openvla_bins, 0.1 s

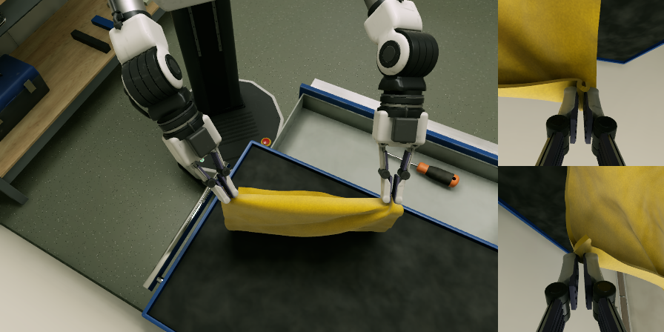R -39 43 650, 46 78 43, 75 -60 29, 5. L 234 44 633, -2 97 22, 99 6 -14, 4. Camera 1766, -5 -48 -88

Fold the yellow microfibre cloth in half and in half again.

128 136 131 127 128 127 18 128 136 131 121 129 129 0
